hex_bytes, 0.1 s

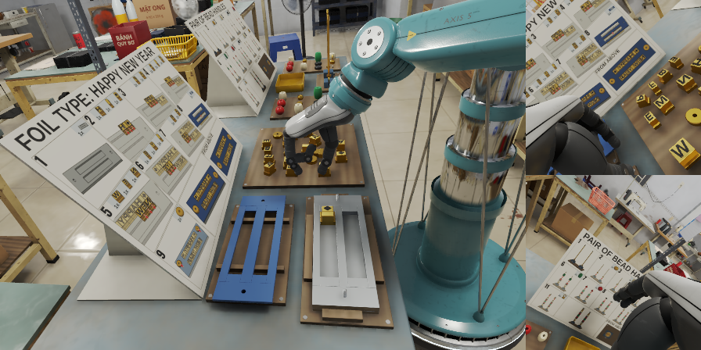R 79 60 954, 0 100 0, -92 0 38, 96, tips 15 -12 123, 21 106 124, 4 106 125. L 42 323 480, -2 100 1, 99 2 -12, 14, tips 15 -27 124, 16 -67 125, 6 -44 73. Base. Camera 379, -7 56 82, 99 13 0

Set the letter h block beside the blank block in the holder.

8008008008008008000008008008008008008008008008008A07CD80B8058057D9DB6800800800800800800800800800800800800
